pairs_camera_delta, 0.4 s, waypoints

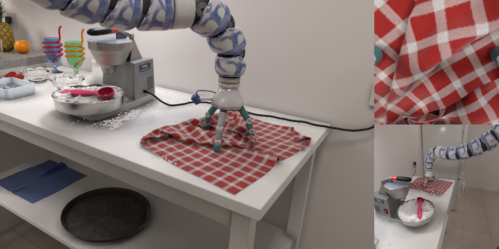R 108 34 1000, -4 93 37, 34 -33 88, 142, tips 0 -81 147, 70 40 147, -70 41 147. Camera 406, 3 -93 -36

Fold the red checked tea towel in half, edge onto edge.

position x=-31 y=-6 z=+17 rotation rx=-1.0 ry=+10.4 rz=+3.9 thumb thumb_x=+0 thumb_y=-1 thumb_z=-1 index index_x=+0 index_y=+0 index_z=-1 middle middle_x=+2 middle_y=-1 middle_z=+1
